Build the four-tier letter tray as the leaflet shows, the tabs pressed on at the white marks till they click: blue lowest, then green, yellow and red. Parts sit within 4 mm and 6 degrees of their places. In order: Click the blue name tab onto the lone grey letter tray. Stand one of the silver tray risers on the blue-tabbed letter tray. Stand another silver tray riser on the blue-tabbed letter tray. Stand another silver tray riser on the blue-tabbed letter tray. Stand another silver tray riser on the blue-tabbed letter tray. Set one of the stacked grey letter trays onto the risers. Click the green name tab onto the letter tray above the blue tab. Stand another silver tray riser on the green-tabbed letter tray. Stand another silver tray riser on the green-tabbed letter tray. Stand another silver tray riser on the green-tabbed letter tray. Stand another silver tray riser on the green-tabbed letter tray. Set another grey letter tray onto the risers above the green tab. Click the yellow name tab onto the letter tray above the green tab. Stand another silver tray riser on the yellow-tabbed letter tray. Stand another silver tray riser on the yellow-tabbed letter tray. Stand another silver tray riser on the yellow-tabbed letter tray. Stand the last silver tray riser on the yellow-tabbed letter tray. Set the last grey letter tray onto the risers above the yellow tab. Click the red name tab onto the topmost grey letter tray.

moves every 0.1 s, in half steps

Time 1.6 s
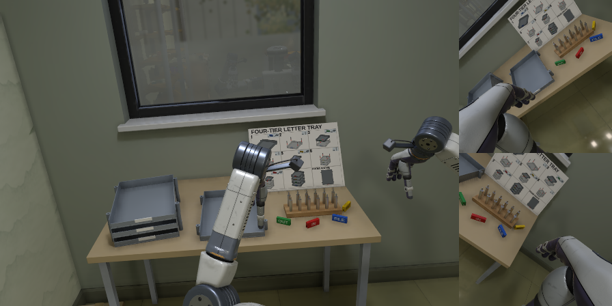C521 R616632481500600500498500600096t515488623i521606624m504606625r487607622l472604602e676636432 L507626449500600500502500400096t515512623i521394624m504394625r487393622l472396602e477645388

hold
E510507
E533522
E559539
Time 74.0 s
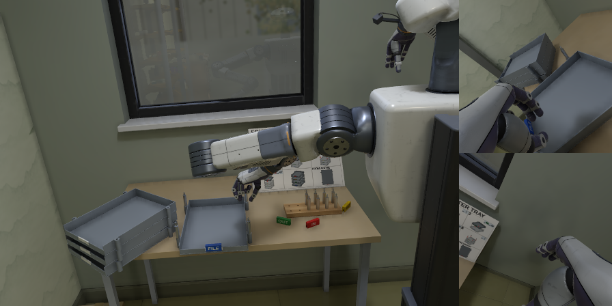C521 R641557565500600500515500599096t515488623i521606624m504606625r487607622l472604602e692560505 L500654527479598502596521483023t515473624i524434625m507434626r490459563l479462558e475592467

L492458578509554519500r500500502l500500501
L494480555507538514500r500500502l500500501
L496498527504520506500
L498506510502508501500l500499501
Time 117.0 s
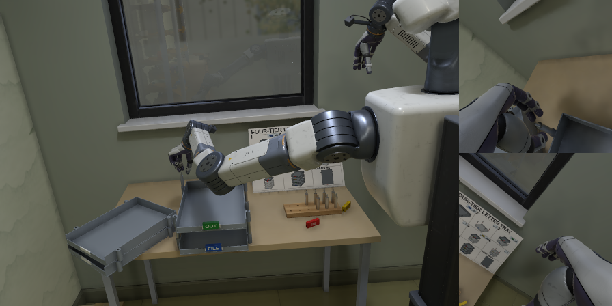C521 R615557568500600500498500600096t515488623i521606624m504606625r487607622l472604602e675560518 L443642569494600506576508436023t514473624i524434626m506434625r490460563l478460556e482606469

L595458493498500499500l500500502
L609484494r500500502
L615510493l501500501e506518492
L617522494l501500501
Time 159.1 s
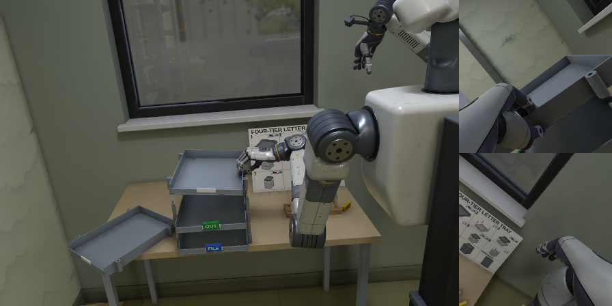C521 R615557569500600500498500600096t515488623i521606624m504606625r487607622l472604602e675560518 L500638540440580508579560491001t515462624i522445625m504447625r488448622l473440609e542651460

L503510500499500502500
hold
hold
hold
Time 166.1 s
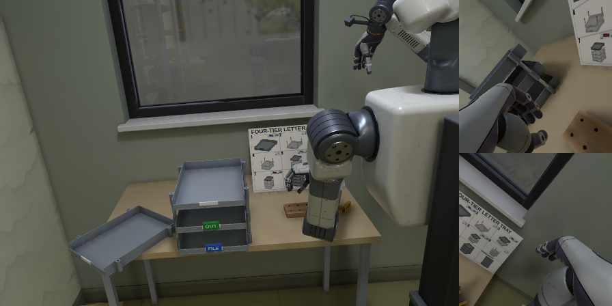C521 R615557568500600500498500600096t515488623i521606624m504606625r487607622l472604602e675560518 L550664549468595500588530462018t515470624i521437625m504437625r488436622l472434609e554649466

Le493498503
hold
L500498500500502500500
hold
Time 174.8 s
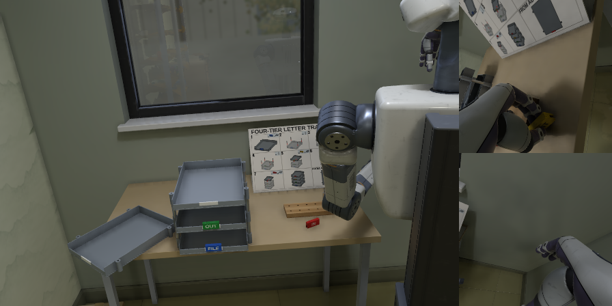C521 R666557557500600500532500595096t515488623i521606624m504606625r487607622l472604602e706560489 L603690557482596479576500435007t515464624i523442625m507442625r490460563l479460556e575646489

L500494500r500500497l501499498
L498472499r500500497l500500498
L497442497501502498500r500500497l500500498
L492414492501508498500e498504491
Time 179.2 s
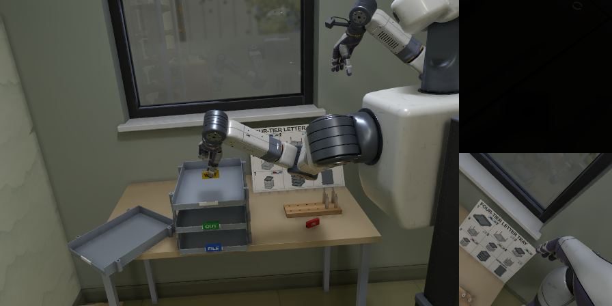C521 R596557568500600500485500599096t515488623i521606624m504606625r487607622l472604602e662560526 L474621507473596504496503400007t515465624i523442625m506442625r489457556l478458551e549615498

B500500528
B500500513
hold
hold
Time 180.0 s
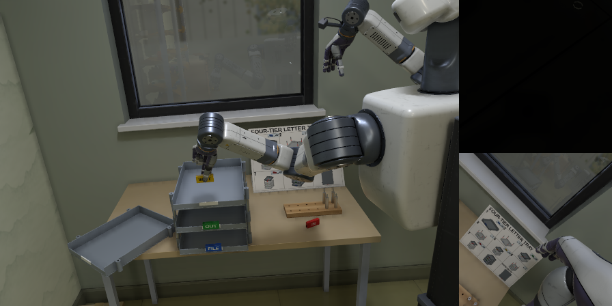C521 R588557567500600500480500598096t515488623i521606624m504606625r487607622l472604602e656560529 L469621500473596502502503400007t515465624i523442625m506442625r489457556l478458551e545615495

L500538500e506544472
L500562500e510566453
L500574500e514572443
L501568499e513566445
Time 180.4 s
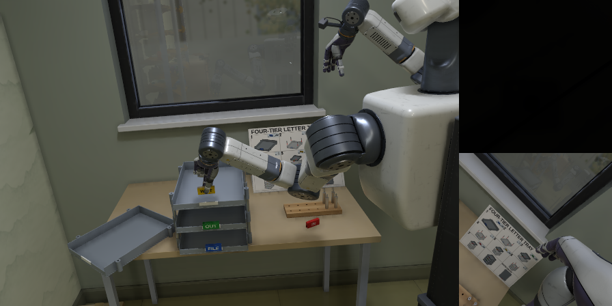C521 R588557567500600500480500598096t515488623i521606624m504606625r487607622l472604602e656560529 L469632500473596502502502400007t515465624i523442625m506442625r489457556l478458551e547626487

L501550499500500500500e507550453
L500524500e501528473
hold
hold
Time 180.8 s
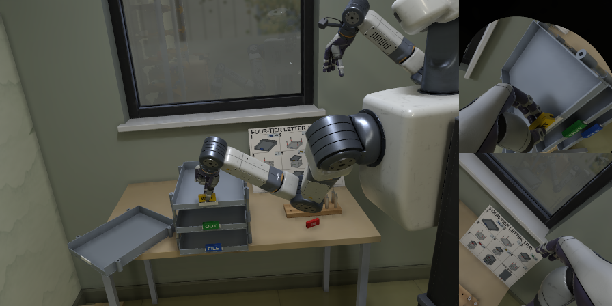C521 R588557567500600500480500598096t515488623i521606624m504606625r487607622l472604602e656560529 L469638500473596502502502400007t515465624i523442625m506442625r489457556l478458551e547633481

L500500500
hold
Le493512484
Le480536458
Le466552435
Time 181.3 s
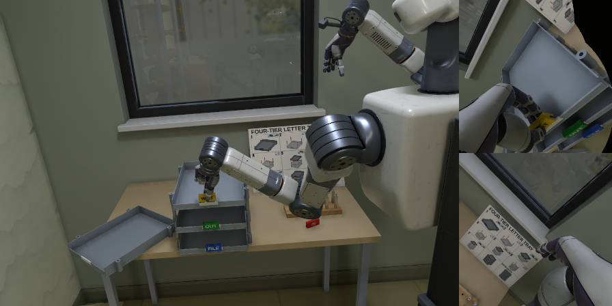C521 R588557568500600500480500598096t515488623i521606624m504606625r487607622l472604602e656560529 L470638500473596502502502400007t515465624i523442625m506442625r489457556l478458551e546636477

Lt501487496i499507497e458554424
Le453548419
Le449540418
Le446534415
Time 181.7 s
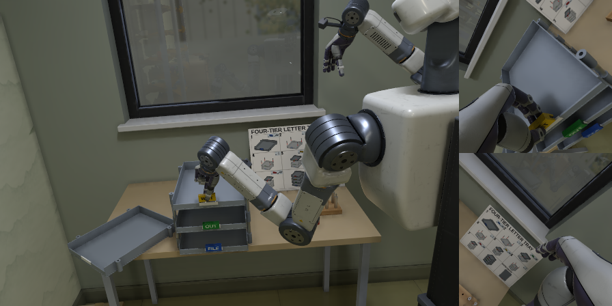C521 R588557567500600500480500598096t515488623i521606624m504606625r487607622l472604602e656560529 L469638500472596501502502400007t515465624i524443625m506442625r489457556l478458551e537646461

Le446526418
Le463514446
hold
hold
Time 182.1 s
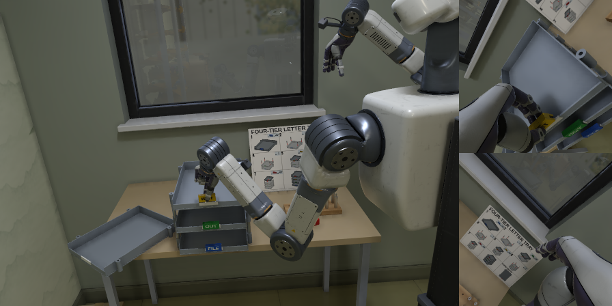C521 R588557567500600500480500598096t515488623i521606624m504606625r487607622l472604602e656560529 L469638500473596502502502400007t515465624i524443625m506442625r489457556l478458551e530649450

hold
L504500501500502503500e497502489
L507502499499506504500e494506477
hold
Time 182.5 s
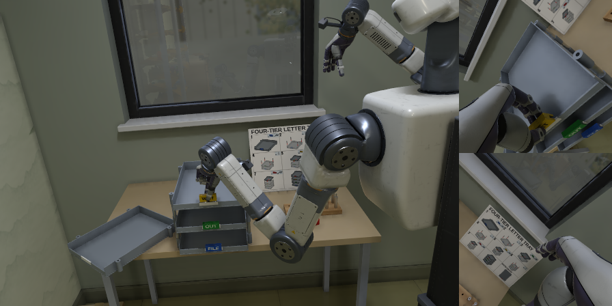C521 R588557567500600500480500598096t515488623i521606624m504606625r487607622l472604602e656560529 L470639500471596502499502400007t515465624i524443625m506442625r489457556l478458551e529650448

L501500499501502501500
hold
L501500501
hold
hold
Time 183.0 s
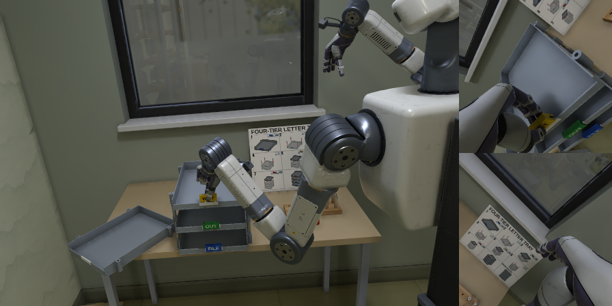C521 R588557567500600500480500598096t515488623i521606624m504606625r487607622l472604602e656560529 L470638500471596503499502400007t515465624i524443625m506442625r489457556l478458551e529650447

hold
Le493502490
L499502499
L500508497500498500500e492504480
L500512497e496504479
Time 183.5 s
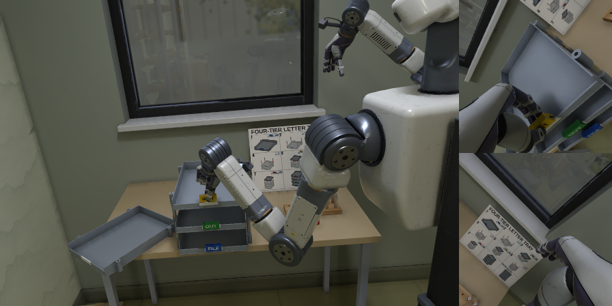C521 R588557568500600500480500598096t515488623i521606624m504606625r487607622l472604602e656560529 L470639500471596502500502400007t515465624i524443625m506442625r489457556l478458551e528651445

L500512500e497504480
L500512500500500500500e499502484
L500512500e500504486
L500512500e500504486
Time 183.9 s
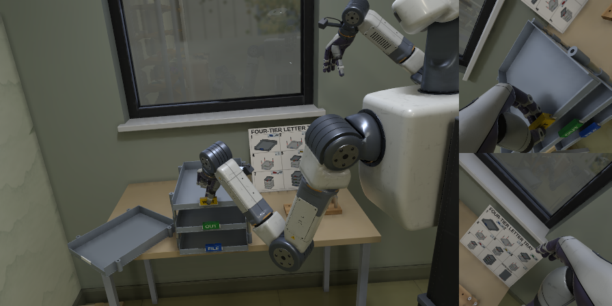C521 R588557567500600500480500598096t515488623i521606624m504606625r487607622l472604602e656560529 L470642500471596502500502400007t515465624i524443625m506442625r489457556l478458551e528652441

L500512500e499504484
L500510500e500502486
L500508500
hold
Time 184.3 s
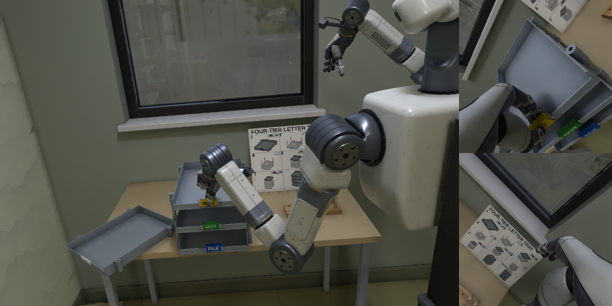C521 R589557567500600500480500598096t515488623i521606624m504606625r487607622l472604602e656560529 L470643500470595502500503400007t515465624i524443625m506442625r489457556l478458551e528652439

L500500500
hold
hold
hold
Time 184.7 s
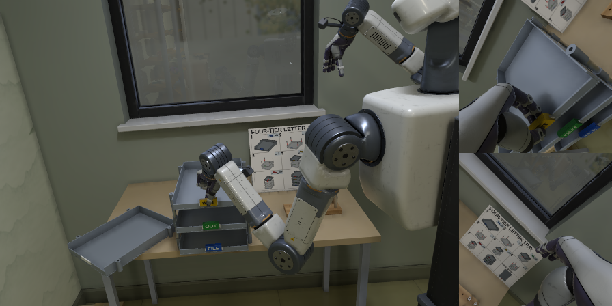C521 R588557567500600500480500598096t515488623i521606624m504606625r487607622l472604602e656560529 L470643500471596502500502400007t515465624i524443625m506442625r489457556l478458551e527652439

hold
hold
L500498500e493500493
Le487500487
L500496500
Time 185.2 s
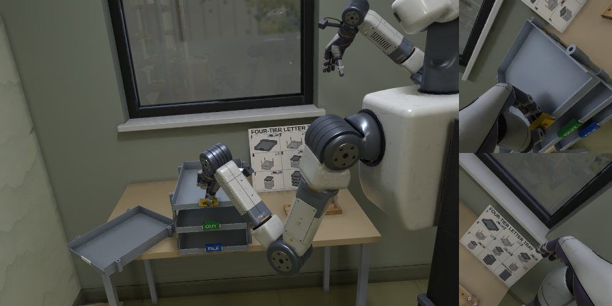C521 R588557568500600500480500598096t515488623i521606624m504606625r487607622l472604602e656560529 L470643500471596502500502400007t515465624i524443625m506442625r489457556l478458551e526652438

hold
hold
hold
hold
Lt501490497i499505499m499505498e493500493
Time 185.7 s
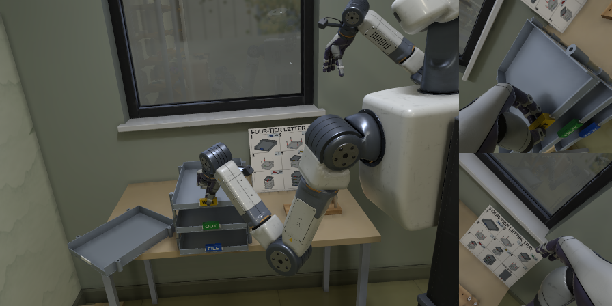C521 R588557567500600500480500598096t515488623i521606624m504606625r487607622l472604602e656560529 L470642500471596502500502400007t515465624i524442625m506442625r489457556l478458551e526652438

L500500500500502500500t500496499i500502499m500502499e487498484
Lt500501500i500499500m500499500e483498480
L500498500500500500500t500503500i500497500m500497500e486498483
Lt500505500i500495500m500495500e492500489
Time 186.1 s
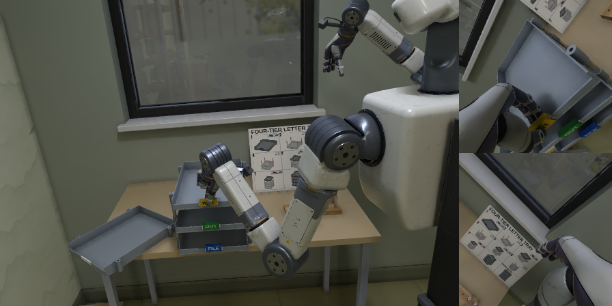C521 R588557567500600500480500598096t515488623i521606624m504606625r487607622l472604602e656560529 L470642500471596502499502400011t515467624i524441625m506441625r489457556l478458551e523652434

L503494500t500506500i500494500m500494500r500502503l501502504
L503472500t500504500r500501503l500501503
L507444504r500502506l501502506
L527424513500500497500m500499500r500501503l500500504
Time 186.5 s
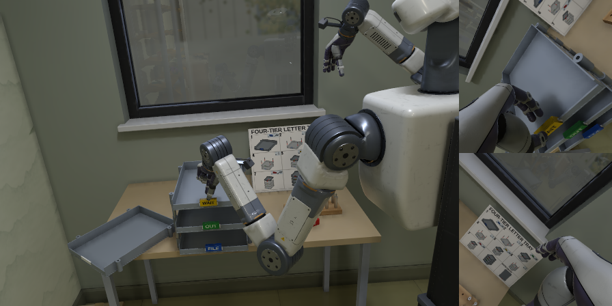C521 R588557567500600500480500598096t515488623i521606624m504606625r487607622l472604602e656560529 L472635500471596502499502400022t515472624i524435625m506435625r490459561l478460556e520650436

L554420526l501500502e452472537
L579442537500500494500r500500502l500500502e450476510
L595474544500500492500e456482490
L605504548501500490500e469488483
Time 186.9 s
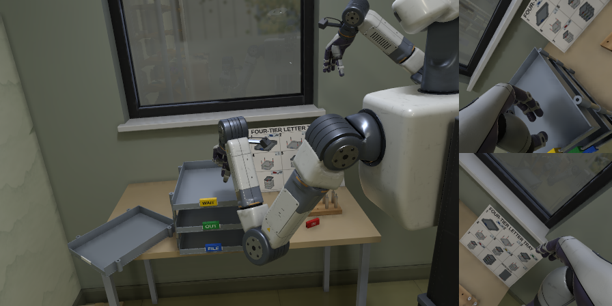C521 R588557568500600500480500598096t515488623i521606624m504606625r487607622l472604602e656560529 L485625507474596502500502400022t515472624i524435625m506434625r490459563l478461558e511645440

L606520550501500490500r500500502l501500501e477492483
L605534548501500490500l501500501e506504497
L602540548501500490500
L602542548501500490500r500501501
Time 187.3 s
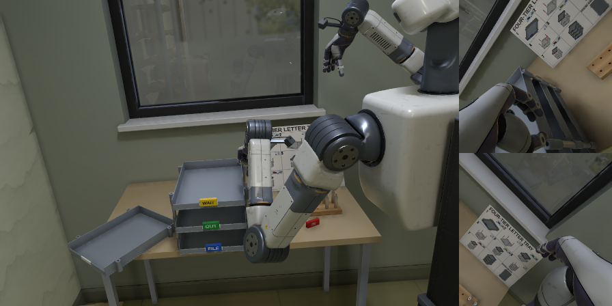C521 R588557567500600500480500598096t515488623i521606624m504606625r487607622l472604602e656560529 L509632518480598503500503400023t515472624i524435625m506434625r490459565l479461559e511646440

L600542547503500492500
L602544545503500492500
L602544545500500492500
L600542547500502492500e542508520
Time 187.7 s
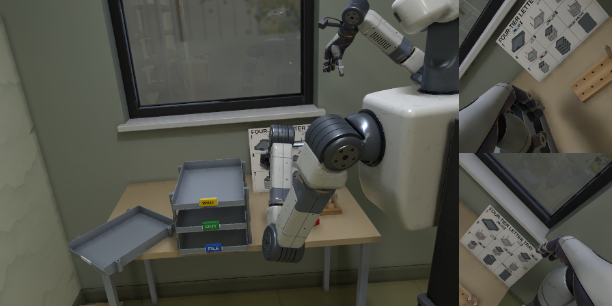C521 R588557567500600500480500598096t515488623i521606624m504606625r487607622l472604602e656560529 L530640527486599503500503400023t515472624i524435625m506434625r490460566l479461559e522649444

L599542548501502493500e524502518
L600544547503500492500e508496520
L600542547503500492500e504492527
L599544545501500490500e507490533
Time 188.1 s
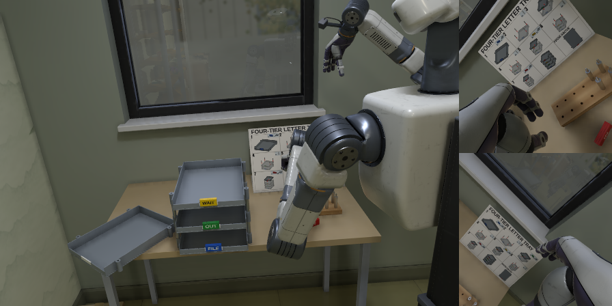C521 R588557567500600500480500598096t515488623i521606624m504606625r487607622l472604602e656560529 L548648536490599504500504400023t515472624i524435625m506434625r490460566l479461559e526649449

L600542547501500490500e503486540
L600544547500500492500e497480548
L599544545501500493500e494474554
L595550544503500492500e500474554
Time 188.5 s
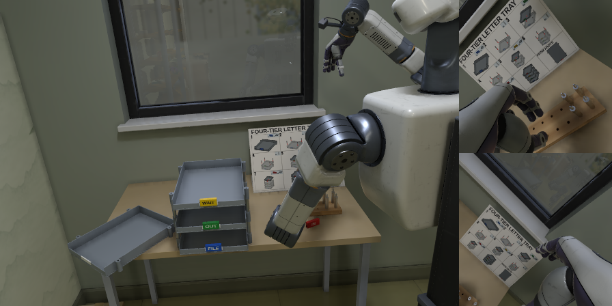C521 R588557567500600500480500598096t515488623i521606624m504606625r487607622l472604602e656560529 L571658547496600504501504400023t515472624i524435625m506434625r490460566l479461559e526645458

L586552541503500492500e520484540
L561554530
L535548516501500496500
L511532506500500497500
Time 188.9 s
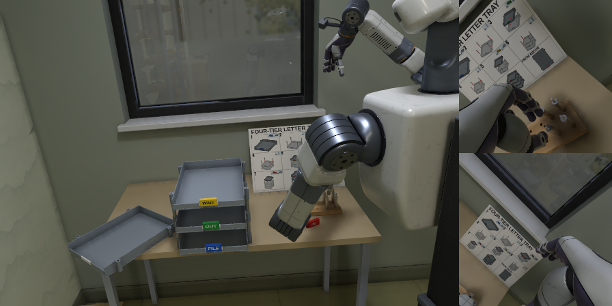C521 R589557568500600500480500598096t515488623i521606624m504606625r487607622l472604602e656560529 L582668552499600505501505400023t515472624i524435625m506434625r490460566l479461559e530644463

hold
hold
hold
hold
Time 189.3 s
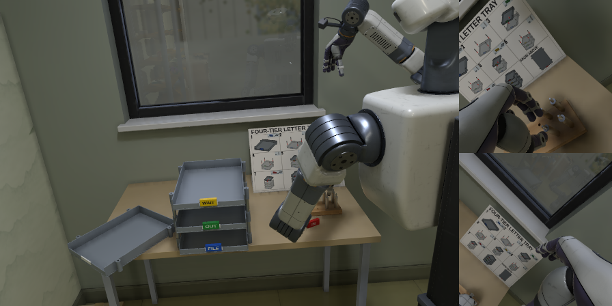C521 R588557567500600500480500598096t515488623i521606624m504606625r487607622l472604602e656560529 L582669552500600505501505400023t515472624i524435625m506434625r490460566l479461559e531644463

L499522501
L499544501t500495500i500504500m500505500
L499554501
L500546500t500495500i500504500m500505500
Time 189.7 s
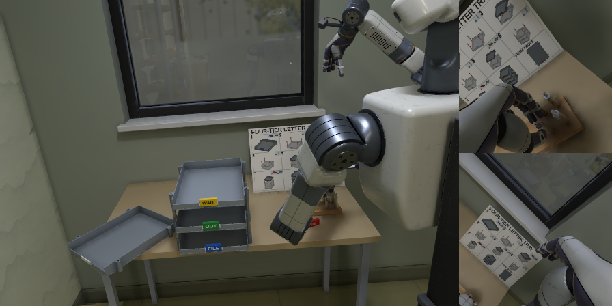C521 R588557567500600500480500598096t515488623i521606624m504606625r487607622l472604602e656560529 L581676552500600505501505400016t515469624i524438625m506438625r490460566l479461559e531645461

L500528500t500496500i500504500m500505500
Lt500496500i500504500m500505500
Lt500496500i500505500m500505500
Lt500501500i500505500m500501500
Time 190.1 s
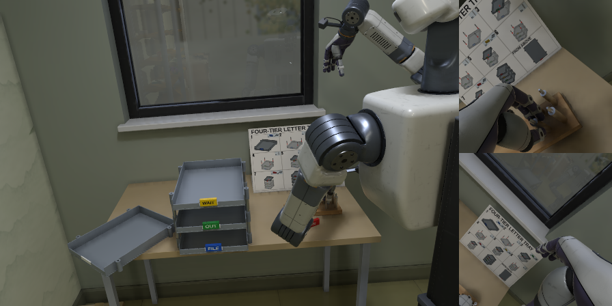C521 R588557567500600500480500598096t515488623i521606624m504606625r487607622l472604602e656560529 L581679552500600505501505400007t515465625i524443625m506443626r490460566l479461559e531646460

Lt500501500i500505500
Lt500497499i500501500m500502499
Lt501491498i499501499m500504499
Lt501487497i499502499m500505498r500500497l500500497
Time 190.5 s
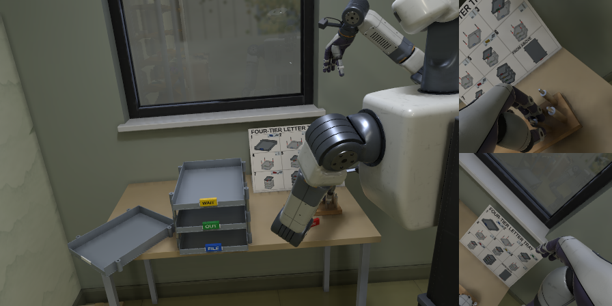C521 R588557567500600500480500598096t515488623i521606624m504606625r487607622l472604602e656560529 L581679552500600505501505400006t515465625i524444626m506443626r490460566l479461559e531646460

Lt501489497i499504498l501500497
L500486500i499505498m499506497r500500497
L500458500r500500497l501499498
L496426501l500500498
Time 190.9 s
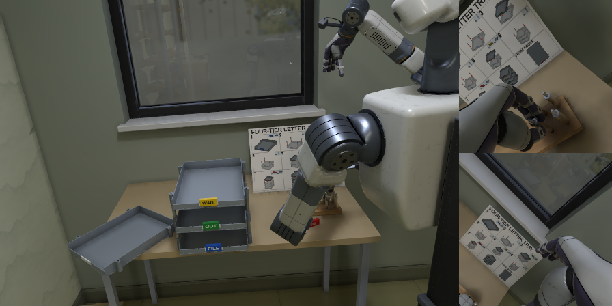C521 R588557567500600500480500598096t515488623i521606624m504606625r487607622l472604602e656560529 L581674552500600505501505400004t515463624i524444625m506444625r490460561l479460555e531645461

L487400501500498500500r500500497l500500498e474472537
L473392501500496500500t500490496r500499497l500500498e456460547
L458390506500496500500t500489496i499505498m500507497l500499498e456460544
L442398507500494500500t500488496i499506498r500499498l500499498e463464534
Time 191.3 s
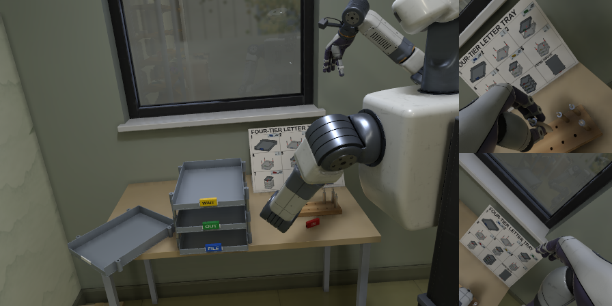C521 R588557567500600500480500598096t515488623i521606624m504606625r487607622l472604602e656560529 L575653553500600506503506400004t515463624i524445625m506444625r490459558l478460553e525639468

L429406508499492501500r500499498l500499498
L418416508499492501500
L408426510500492500500r500499499l500499499
L401438511500490500500
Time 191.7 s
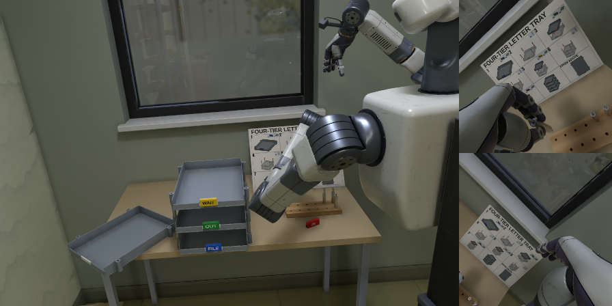C521 R589557567500600500480500598096t515488623i521606624m504606625r487607622l472604602e656560529 L558636555499600506509506401004t515463624i524445625m506444625r490458557l478458551e517632472

L394446513500488500500
L390454514500488500500i498505498m500508497r500499499
L387460514499488501500
L388468513499488501500
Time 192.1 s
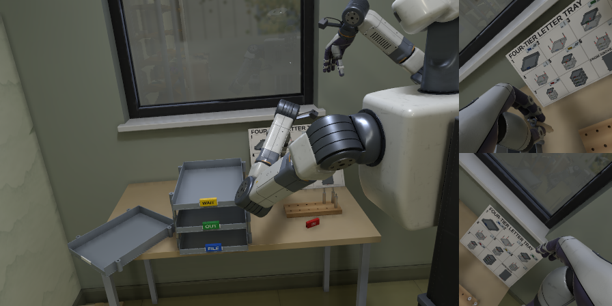C521 R588557567500600500480500598096t515488623i521606624m504606625r487607622l472604602e656560529 L536627557499600505517505402004t515463624i524445625m506444626r490458556l478458551e507627471

L385472513501488501500
L384476514501488501500
L383478513501488501500
L384482514501488501500
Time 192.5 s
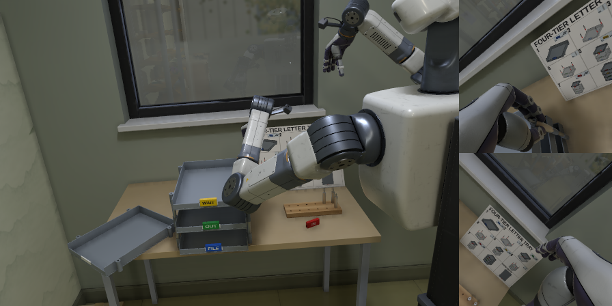C521 R588557567500600500480500598096t515488623i521606624m504606625r487607622l472604602e656560529 L512622560498600505526506403004t515463624i524445625m506444626r490458556l478458551e498622469

L381484514501488501500
L384486514500488500500
L381484514500488500500
L384486514501488501500
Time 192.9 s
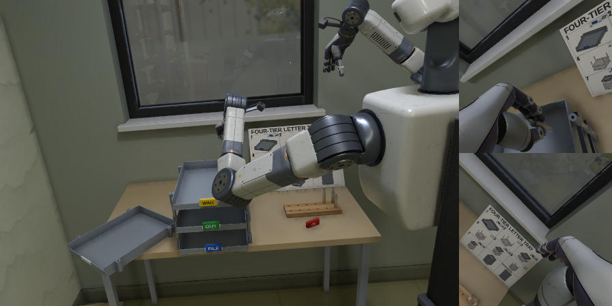C521 R588557567500600500480500598096t515488623i521606624m504606625r487607622l472604602e656560529 L488619562498600505533506406004t515463624i524445625m506444626r490458556l478458551e492616467

L383484513501486501500
L383486513500486503500
L383484513501488501500
L384486514501488501500
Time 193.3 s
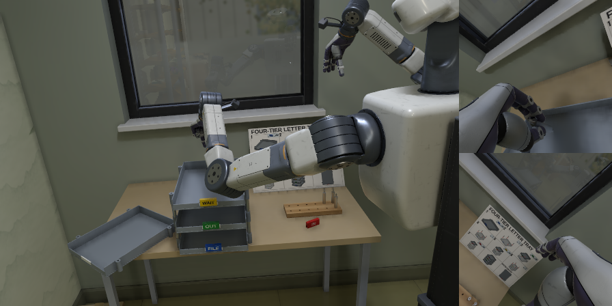C521 R588557567500600500480500598096t515488623i521606624m504606625r487607622l472604602e656560529 L465616565497600505541506409004t515463624i524445625m506444626r490458556l478458551e487609468

L383486513501488501500
L387498514500488503500
L391518513500488503500
L415538511501490501500
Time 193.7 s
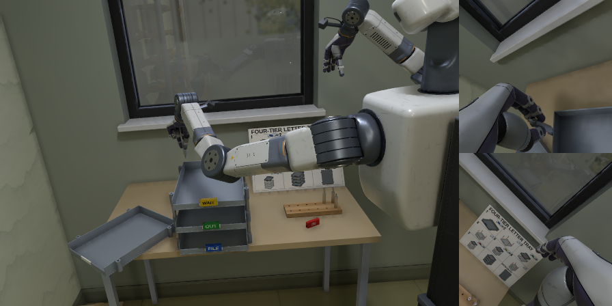C521 R588557567500600500480500598096t515488623i521606624m504606625r487607622l472604602e656560529 L442618567496600505549506413004t515463624i524445625m506444626r490458556l478458551e486600472

L448548507
L479542504
L496522501
L501506501
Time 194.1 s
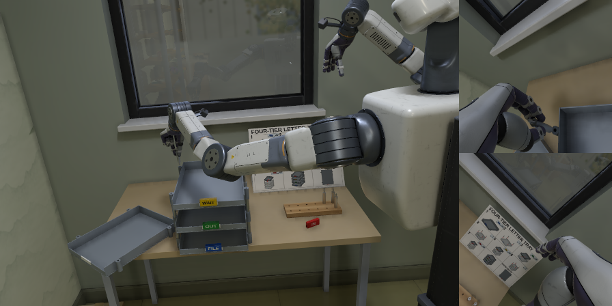C521 R588557567500600500480500598096t515488623i521606624m504606625r487607622l472604602e656560529 L437624568496600505550507414004t515463624i524445625m506444626r490458556l478458551e486599473

Lm499508495
hold
hold
L501502504497500503500
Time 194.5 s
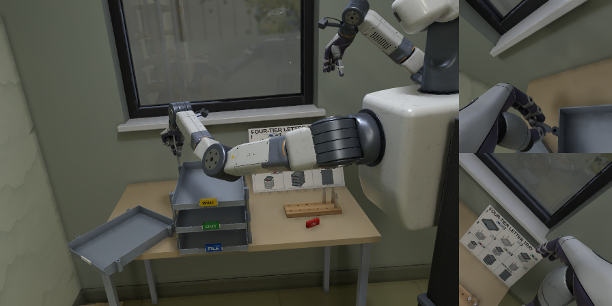C521 R588557567500600500480500598096t515488623i521606624m504606625r487607622l472604602e656560529 L437624568495600505550507414003t515463624i524445625m506445625r490458556l478458551e486599473

L503502506497500506500
hold
hold
L500504500
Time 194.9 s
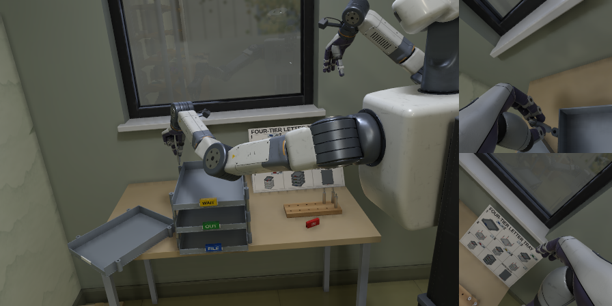C521 R588557567500600500480500598096t515488623i521606624m504606625r487607622l472604602e656560529 L438624569493600504550507414003t515463624i524445625m505445625r490458556l478458551e487599474

L500510500
L500514500
L500512500
hold
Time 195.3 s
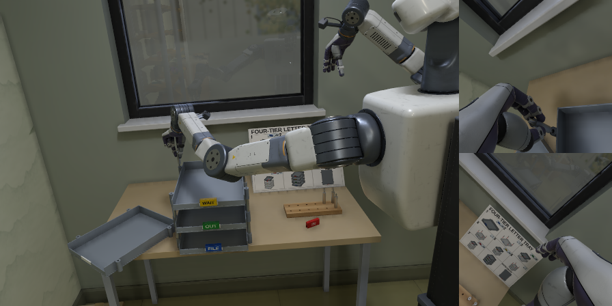C521 R588557567500600500480500598096t515488623i521606624m504606625r487607622l472604602e656560529 L438626569493600504550507414003t515463624i524445625m505445625r490458556l478458551e487600474

hold
L499506499
L497510500
L499500501
hold
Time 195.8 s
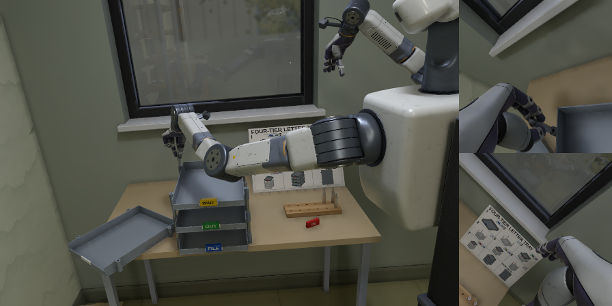C521 R589557567500600500480500598096t515488623i521606624m504606625r487607622l472604602e656560529 L438626569493600504550507414003t515463624i524445625m505445625r490458556l478458551e487600474

hold
hold
Lt499488496m500507497
hold
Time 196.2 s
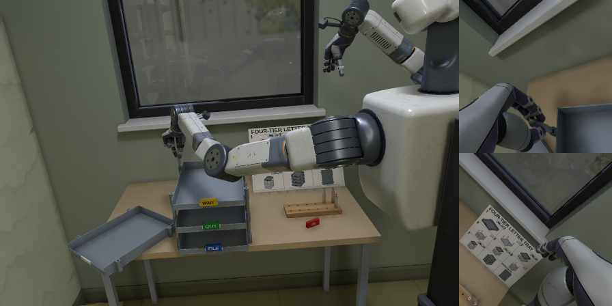C521 R588557567500600500480500598096t515488623i521606624m504606625r487607622l472604602e656560529 L438626569493600504550507414003t515463624i524445625m505444625r490458556l478458551e487600474

hold
L500498500
L499496499
L497496497501502496500
